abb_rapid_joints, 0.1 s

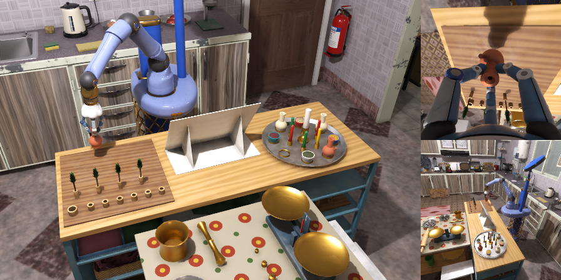R joints 45 32 -2 91 -4 54 -105, 399 -384 160, -2 -8 -100, 50 86 -8, 18, tips 0 -17 146, 15 9 146, -14 9 146. Torso joints 590. Base. Camera 1942 -368 1176, -76 26 -59, 33 95 0
MoveAbsJ [45.4,32.0,-1.9,91.1,-3.5,54.1,-104.7], vmax, fine, tool0;
g_MoveTo 18.1;
Set_thumb [0.0,-17.4,146.2];
Set_index [14.6,9.0,146.4];
Set_middle [-14.3,8.6,146.0];
Set_torso [590.1];
Set_base [0.0,0.0,0.0];

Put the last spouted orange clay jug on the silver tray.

MoveAbsJ [42.3,27.1,0.5,97.0,-4.6,53.6,-106.2], vmax, fine, tool0;
g_MoveTo 3.1;
Set_thumb [0.0,-5.1,140.1];
Set_index [-0.6,-1.3,137.2];
Set_middle [-0.1,-0.4,137.8];
Set_base [0.0,-0.1,0.0];
